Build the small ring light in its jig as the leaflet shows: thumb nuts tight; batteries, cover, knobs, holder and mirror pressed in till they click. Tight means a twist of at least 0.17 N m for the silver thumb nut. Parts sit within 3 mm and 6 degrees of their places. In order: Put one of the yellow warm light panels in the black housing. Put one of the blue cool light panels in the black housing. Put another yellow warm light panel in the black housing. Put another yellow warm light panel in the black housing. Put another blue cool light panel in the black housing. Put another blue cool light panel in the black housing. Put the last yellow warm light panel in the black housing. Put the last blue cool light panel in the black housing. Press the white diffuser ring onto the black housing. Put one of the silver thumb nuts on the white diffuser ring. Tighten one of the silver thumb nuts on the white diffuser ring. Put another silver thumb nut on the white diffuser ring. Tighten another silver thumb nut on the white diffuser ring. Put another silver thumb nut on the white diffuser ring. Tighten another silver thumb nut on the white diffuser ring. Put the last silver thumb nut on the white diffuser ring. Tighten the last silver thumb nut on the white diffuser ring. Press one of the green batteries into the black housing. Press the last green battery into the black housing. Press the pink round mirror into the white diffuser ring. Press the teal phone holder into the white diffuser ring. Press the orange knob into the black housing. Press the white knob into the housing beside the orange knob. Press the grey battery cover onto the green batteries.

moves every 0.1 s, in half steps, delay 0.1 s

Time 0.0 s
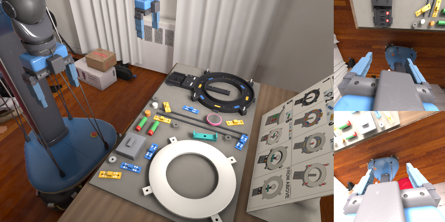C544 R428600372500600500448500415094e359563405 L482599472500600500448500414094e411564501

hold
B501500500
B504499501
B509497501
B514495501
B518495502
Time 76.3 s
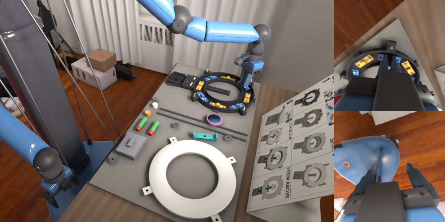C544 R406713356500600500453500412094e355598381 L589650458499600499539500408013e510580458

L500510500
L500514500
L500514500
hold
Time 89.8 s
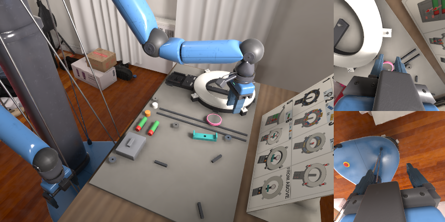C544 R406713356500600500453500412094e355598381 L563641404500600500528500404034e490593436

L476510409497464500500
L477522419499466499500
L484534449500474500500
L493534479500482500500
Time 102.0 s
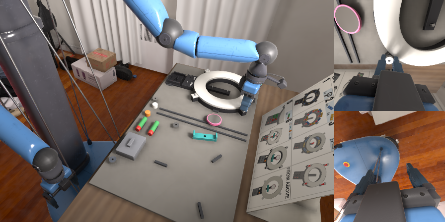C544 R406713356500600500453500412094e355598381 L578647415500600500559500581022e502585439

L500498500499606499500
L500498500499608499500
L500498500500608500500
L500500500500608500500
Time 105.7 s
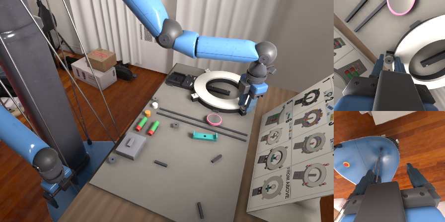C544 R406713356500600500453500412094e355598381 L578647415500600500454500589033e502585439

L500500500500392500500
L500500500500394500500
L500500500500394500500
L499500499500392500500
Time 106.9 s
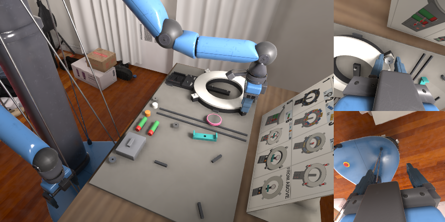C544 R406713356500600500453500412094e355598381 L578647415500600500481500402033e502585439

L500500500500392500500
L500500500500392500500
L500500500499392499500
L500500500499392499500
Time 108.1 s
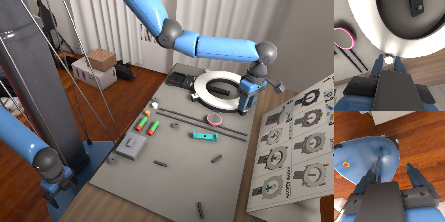C544 R406713356500600500453500412094e355598381 L578647415500600500576500565033e502585439

hold
hold
L500500500500500500500
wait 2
L500500500500546500500
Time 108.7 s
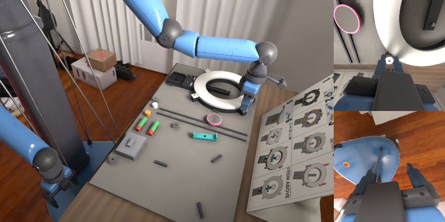C544 R406713356500600500453500412094e355598381 L578647415500600500556500583023e502585439

L500500500500592500500
L500500500500606500500
L500500500500606500500
L499500501500608500500
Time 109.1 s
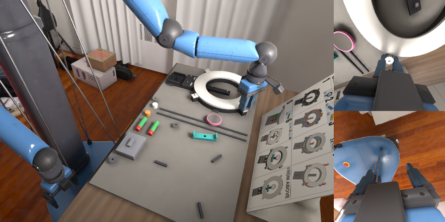C544 R406713356500600500453500412094e355598381 L578647415500600500586500551023e502585439

L499500501500608500500
L500500500500608500500
L501500501500608500500
L501500501500608500500
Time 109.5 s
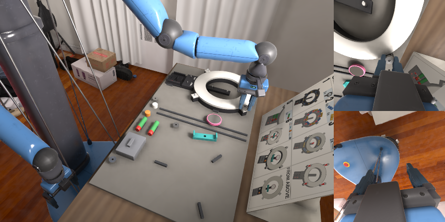C544 R406713356500600500453500412094e355598381 L578647415500600500596500472023e502585439

L501500501500608500500
L501500501500606500500
L501498501500606500500
L501498501500608500500
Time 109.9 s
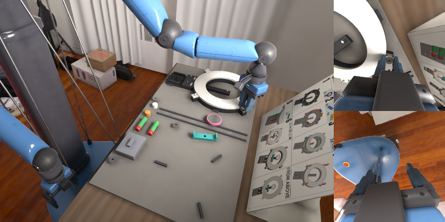C544 R406713356500600500453500412094e355598381 L578647415500600500535500406023e502585439

L500498500500608500500
L501498499500608500500
L501498499500608500500
L501498499500608500500
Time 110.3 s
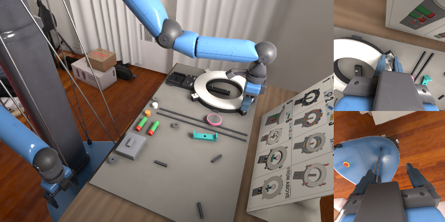C544 R406713356500600500453500412094e355598381 L578647415500600500456500410023e502585439

L501498499500608500500
L501498499500608500500
L501498499500608500500
L500498500500608500500
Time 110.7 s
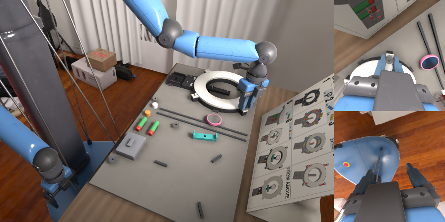C544 R406713356500600500453500412094e355598381 L578647415500600500404500472023e502585439

L499498499500608500500
L499498499500608500500
L499498499500608500500
L500498500500608500500
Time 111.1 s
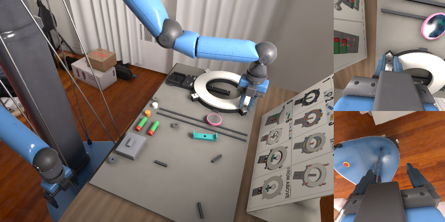C544 R406713356500600500453500412094e355598381 L578647415500600501414500551023e502585439

L499498499500608500500
L499498499500606500500
L499498499500600500514
L499498499500562500505
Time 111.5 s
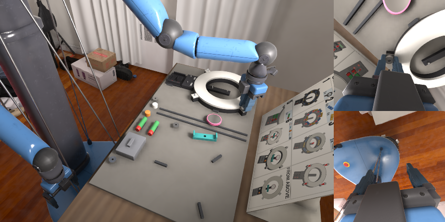C544 R406713356500600500453500412094e355598381 L578647415501600500479500598023e502585439

hold
L500498500500504500500
hold
hold
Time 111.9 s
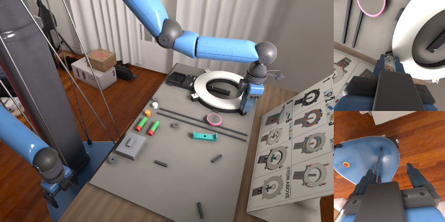C544 R406713356500600500453500412094e355598381 L578647415501600500507500600028e502585439

L499500501500492500505
L499500501500454500500
L500500500500412500500
L500498500500394500500
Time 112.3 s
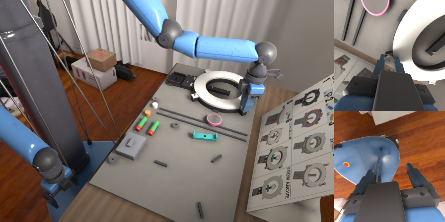C544 R406713356500600500453500412094e355598381 L578647415501600500492500600028e502585439

L500498500500394500500
L500500500500394500500
L500500500500392500500
L499500501500392500500
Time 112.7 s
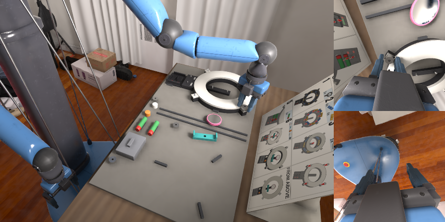C544 R406713356500600500453500412094e355598381 L578647415500600501422500563033e502585439

L499500501500392500500
L500500500500392500500
L500498500500392500500
L500498500500392500500
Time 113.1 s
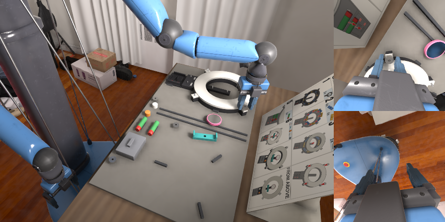C544 R406713356500600500453500412094e355598381 L578647415500600501401500486033e502585439

L500500500500394500500
L500500500500394500500
L497498500500392500500
L499498499500392500500
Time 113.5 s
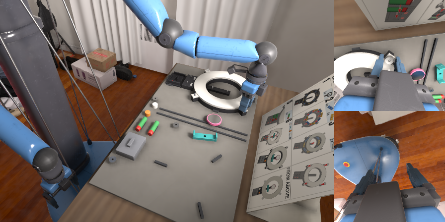C544 R406713356500600500453500412094e355598381 L578647415500600501443500418033e502585439

L500500500500392500500
L500500500499392499500
L500500500499392499500
L500500500500392500500
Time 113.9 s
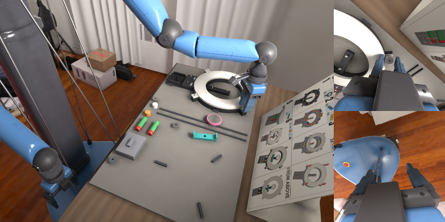C544 R406713356500600500453500412094e355598381 L578647415500600500512500401033e502585439

L500498500500392500500
L499498499500394500500
L500500500500394500500
L500500500500392500500
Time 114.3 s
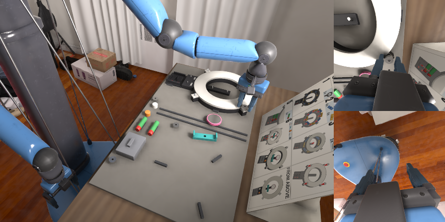C544 R406713356500600500453500412094e355598381 L578647415500600500586500450033e502585439

L500498500500392500500
L500498500500394500500
L500500500500392500467
L500500500500392500500
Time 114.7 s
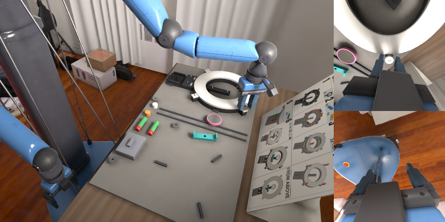C544 R406713356500600500453500412094e355598381 L578647415500600500596500529033e502585439

L500498500500400500500
L500498500500438500500
L500500500500478500500
hold
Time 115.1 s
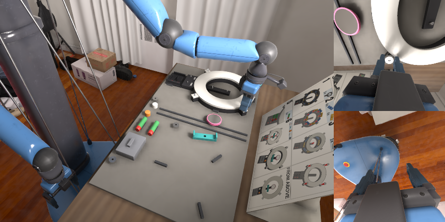C544 R406713356500600500453500412094e355598381 L578647415500600500557500582023e502585439

hold
hold
hold
L500500500500546500500
L499500501500592500500
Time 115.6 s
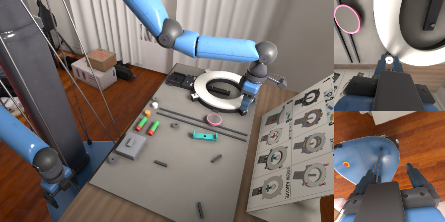C544 R406713356500600500453500412094e355598381 L578647415500600500559500581022e502585439

L499502501500606500500
L500502500500608500500
L500502500500608500500
L500500500500608500500
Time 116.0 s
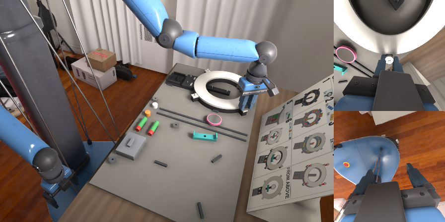C544 R406713356500600500453500412094e355598381 L578647415500600500599500512022e502585439

L500500500500608500500
L499500501500608500500
L499500501500606500500
L500500500500606500500
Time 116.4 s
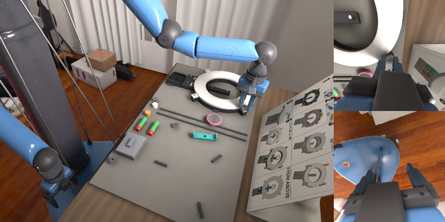C544 R406713356500600500453500412094e355598381 L578647415500600500583500444022e502585439

L500500500500608500500
L500500500500608500500
L500500500500608500500
L500500500500608500500
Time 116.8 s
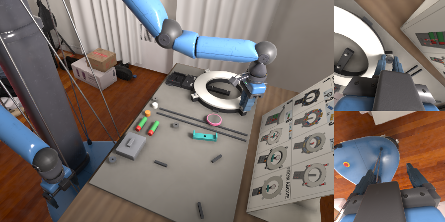C544 R406713356500600500453500412094e355598381 L578647415500600500516500401022e502585439

L500500500500608500500
L500500500500608500500
L500500500500606500500
L500502500500608500500
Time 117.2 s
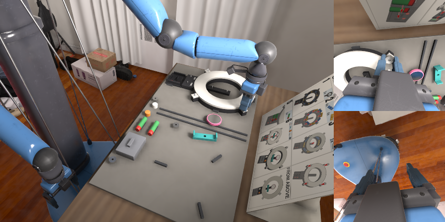C544 R406713356500600500453500412094e355598381 L578647415500600500430500428022e502585439

L500502500500608500500
L500500500500608500500
L500500500500608500500
L500500500500610500500
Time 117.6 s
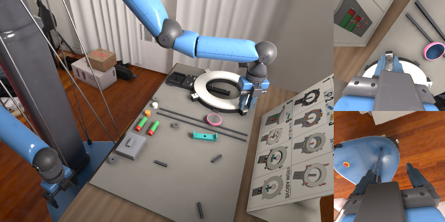C544 R406713356500600500453500412094e355598381 L578647415500600500400500501022e502585439

L500500500500610500500
L500500500500602500500
L500500500500564500500
hold
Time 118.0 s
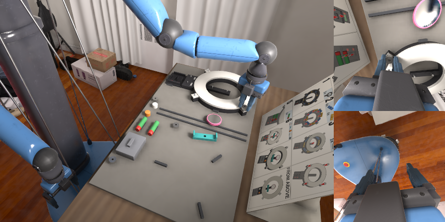C544 R406713356500600500453500412094e355598381 L578647415500600500428500569022e502585439

hold
hold
L500500500500550500500
L500500500500596500500
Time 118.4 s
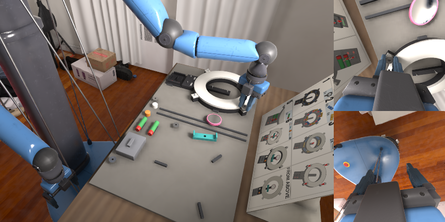C544 R406713356500600500453500412094e355598381 L578647415500600500430500572021e502585439

L500500500500612500500
L500500500500606500500
L500500500500566500500
hold
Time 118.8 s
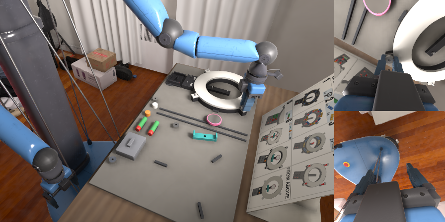C544 R406713356500600500453500412094e355598381 L578647415500600500498500600022e502585439

L500500500500504500500
hold
L500500500500502500515
L500500500500502500512
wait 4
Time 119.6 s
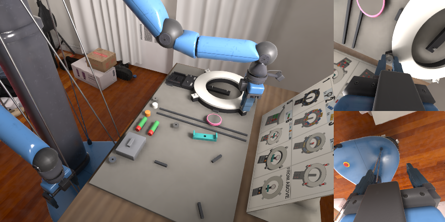C544 R406713356500600500453500412094e355598381 L578647415500600500507500600021e502585439

hold
hold
hold
hold
L497488500
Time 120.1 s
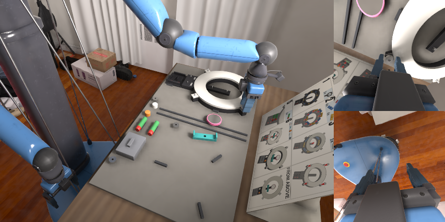C544 R406713356500600500453500412094e355598381 L578647415500600500508500600033e502585439

L496476499500496500500
L490464496500476500500
L476460493500452500500
L458472488500428500500
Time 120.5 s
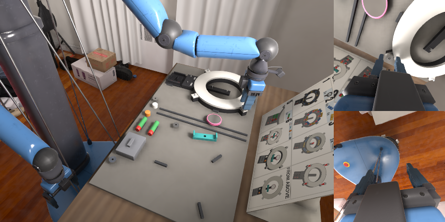C544 R406713356500600500453500412094e355598381 L577642415500600500500500600033e501586439

L442486484500408500500
L435496482500400500500
L435500482500400500500
L435502485501400501500
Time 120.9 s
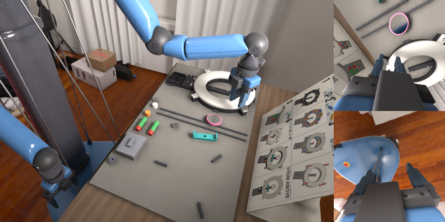C544 R406713356500600500453500412094e355598381 L566638411501600500440500580033e492593439

L435504485500400503500
L434502483499400501500
L432498482500400500500
L431498481500400500500
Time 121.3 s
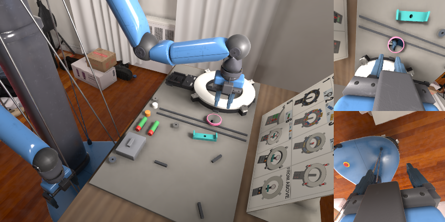C544 R406713356500600500453500412094e355598381 L551638408500600500401500516033e481599440

L430500479499400501500
L431500481497400500500
L434500481497400500500
L434500481496400499500
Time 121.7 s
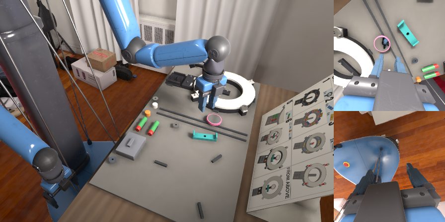C544 R406713356500600500453500412094e355598381 L536638403501600500418501443033e470603442

L434502481496400499500
L435504482494400500500
L437508481494400503500
L442524484498400507500
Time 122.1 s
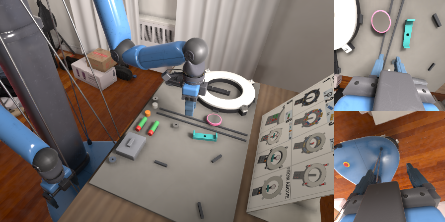C544 R406713356500600500453500412094e355598381 L521638399503600498480499402033e459606446

L454538487503404509500
L472542491503418506500
L487540496500438503500
L496524499499466501500
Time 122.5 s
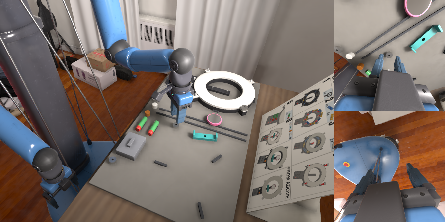C544 R406713356500600500453500412094e355598381 L512644396500600500542500409033e454607448

hold
hold
hold
L500500500
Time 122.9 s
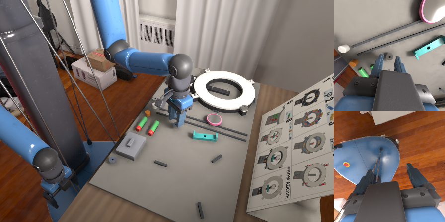C544 R406713356500600500453500412094e355598381 L511649396499600500561500421033e453608449

L500506500500492500500
L500514500500478500500
L499520499501474499500
L499524499501482499500
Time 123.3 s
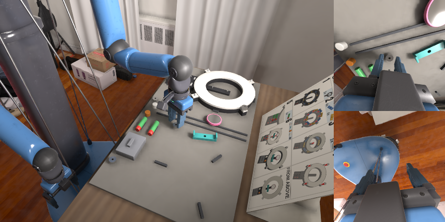C544 R406713356500600500453500412094e355598381 L511651396500600500569500427033e453608449

L499520499500492500500
hold
hold
L501498501500498500467
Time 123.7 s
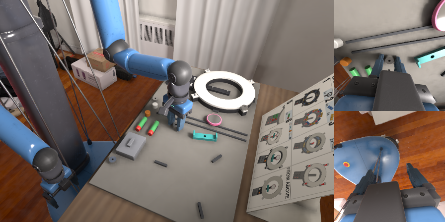C544 R406713356500600500453500412094e355598381 L511654396500600500573500431033e453608449

hold
L500500500500500500500
hold
hold
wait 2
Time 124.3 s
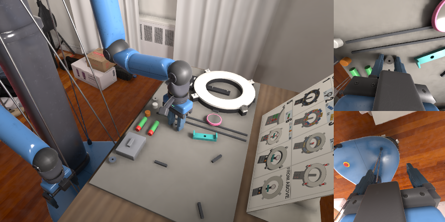C544 R406713356500600500453500412094e355598381 L511654396500600500573500432033e453608449

hold
hold
hold
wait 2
L501492499
